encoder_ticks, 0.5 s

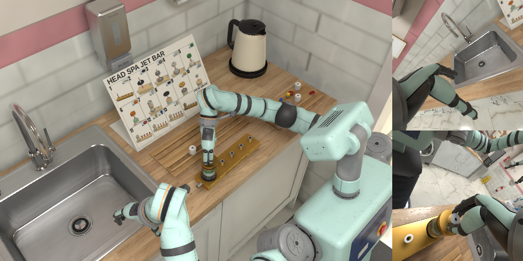R joints 100 12 -41 60 143 -120 -15, 476 119 125, 0 -1 -100, -60 80 -1, 21, tips 12 22 104, 20 56 105, 5 56 105. L joints 133 125 -76 115 137 -125 84, 356 479 272, 0 1 -100, -91 -42 -1, 81, tips 13 10 103, 18 -89 104, 3 -90 105. Torso joints 178. Base. Camera -89 690 1118, 50 -46 -73, -68 -73 -1
3187,2188,1584,2726,3678,678,1883,21,12,22,104,20,56,105,5,56,105,3559,3467,1178,3352,3602,621,3000,81,13,10,103,18,-89,104,3,-90,105,178,0,0,2048

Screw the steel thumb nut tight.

3164,2344,1473,3110,3233,992,2602,5,14,33,101,20,51,103,5,50,103,3560,3468,1176,3352,3601,622,2998,81,13,10,103,18,-89,104,3,-90,105,179,0,0,2048
